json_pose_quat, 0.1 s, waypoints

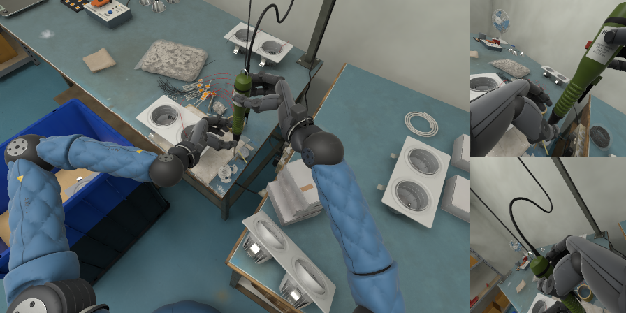R 669 259 298, -24 94 -25, 97 26 3, 30, tips 17 22 123, 25 68 125, 6 68 124, -14 66 121. L 644 278 136, 72 -47 -52, -55 -84 0, 40, tips 17 -18 123, 26 -74 125, 6 -75 124, -15 -75 121. Camera 332 32 709, 41 29 -87, 62 -78 3
{"right": {"position": [0.669, 0.259, 0.298], "rotation": [0.476, -0.474, -0.635, -0.382], "gripper": 0.030, "thumb": [0.017, 0.022, 0.123], "index": [0.025, 0.068, 0.125], "middle": [0.006, 0.068, 0.124], "ring": [-0.014, 0.066, 0.121]}, "left": {"position": [0.644, 0.278, 0.136], "rotation": [0.139, 0.835, -0.248, 0.470], "gripper": 0.040, "thumb": [0.017, -0.018, 0.123], "index": [0.026, -0.074, 0.125], "middle": [0.006, -0.075, 0.124], "ring": [-0.015, -0.075, 0.121]}}

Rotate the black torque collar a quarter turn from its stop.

{"right": {"position": [0.670, 0.259, 0.298], "gripper": 0.016, "thumb": [0.020, 0.056, 0.112], "index": [0.024, 0.049, 0.119], "middle": [0.006, 0.059, 0.121], "ring": [-0.014, 0.060, 0.120]}, "left": {"position": [0.656, 0.266, 0.125], "rotation": [0.139, 0.836, -0.248, 0.470], "gripper": 0.028, "thumb": [0.017, -0.024, 0.123], "index": [0.025, -0.066, 0.125], "middle": [0.006, -0.068, 0.124], "ring": [-0.015, -0.068, 0.121]}}
